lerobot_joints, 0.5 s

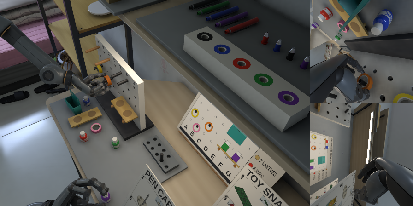R joints 25 87 -81 116 -72 -94 98, 489 -360 179, 79 -61 -1, 40 50 77, 27, tips 17 25 123, 26 69 125, 6 68 125, -13 40 67. L joints 82 67 -115 100 -49 -30 35, 671 141 141, 100 9 -1, -7 86 50, 24, tips 16 -18 123, 26 -72 124, 6 -45 64, -14 -43 57. Torso joints 731. Camera 476 -727 921, 30 62 -73, 90 -44 0
{"right_j1.pos": 25.3, "right_j2.pos": 87.4, "right_j3.pos": -80.9, "right_j4.pos": 115.9, "right_j5.pos": -72.1, "right_j6.pos": -93.7, "right_j7.pos": 97.7, "right_grip.pos": 28, "right_thumb_x.pos": 16.8, "right_thumb_y.pos": 25.3, "right_thumb_z.pos": 123.1, "right_index_x.pos": 25.5, "right_index_y.pos": 68.9, "right_index_z.pos": 124.7, "right_middle_x.pos": 5.6, "right_middle_y.pos": 68.2, "right_middle_z.pos": 124.7, "right_ring_x.pos": -13.1, "right_ring_y.pos": 40.0, "right_ring_z.pos": 66.6, "left_j1.pos": 82.0, "left_j2.pos": 66.5, "left_j3.pos": -114.7, "left_j4.pos": 100.4, "left_j5.pos": -48.7, "left_j6.pos": -29.7, "left_j7.pos": 35.4, "left_grip.pos": 25, "left_thumb_x.pos": 16.0, "left_thumb_y.pos": -17.8, "left_thumb_z.pos": 123.2, "left_index_x.pos": 25.8, "left_index_y.pos": -71.5, "left_index_z.pos": 124.4, "left_middle_x.pos": 5.6, "left_middle_y.pos": -44.9, "left_middle_z.pos": 63.8, "left_ring_x.pos": -13.6, "left_ring_y.pos": -42.9, "left_ring_z.pos": 56.6, "t1.pos": 730.8}

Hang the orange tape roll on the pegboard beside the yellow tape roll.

{"right_j1.pos": 25.3, "right_j2.pos": 87.4, "right_j3.pos": -80.9, "right_j4.pos": 115.8, "right_j5.pos": -72.1, "right_j6.pos": -93.6, "right_j7.pos": 97.7, "right_grip.pos": 28, "right_thumb_x.pos": 16.9, "right_thumb_y.pos": 24.5, "right_thumb_z.pos": 123.1, "right_index_x.pos": 25.6, "right_index_y.pos": 69.2, "right_index_z.pos": 124.8, "right_middle_x.pos": 5.6, "right_middle_y.pos": 68.2, "right_middle_z.pos": 124.8, "right_ring_x.pos": -13.2, "right_ring_y.pos": 40.2, "right_ring_z.pos": 66.4, "left_j1.pos": 81.0, "left_j2.pos": 65.4, "left_j3.pos": -114.0, "left_j4.pos": 98.5, "left_j5.pos": -49.9, "left_j6.pos": -29.3, "left_j7.pos": 36.6, "left_grip.pos": 9, "left_thumb_x.pos": 18.4, "left_thumb_y.pos": -29.2, "left_thumb_z.pos": 121.7, "left_index_x.pos": 24.8, "left_index_y.pos": -60.1, "left_index_z.pos": 121.9, "left_middle_x.pos": 5.6, "left_middle_y.pos": -45.0, "left_middle_z.pos": 63.8, "left_ring_x.pos": -13.5, "left_ring_y.pos": -43.0, "left_ring_z.pos": 56.6, "t1.pos": 730.8}
